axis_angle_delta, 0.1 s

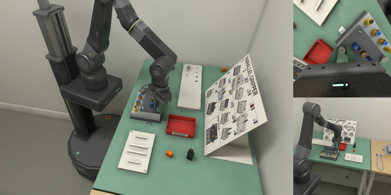R 520 -106 79, 0 0 -100, -89 46 0, 29. Base. Camera 773 -735 774, -33 65 -68, 89 45 -1

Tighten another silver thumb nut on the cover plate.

position: 0.0 0.0 -0.1; rotation: 0.00 0.00 1.00 29.5
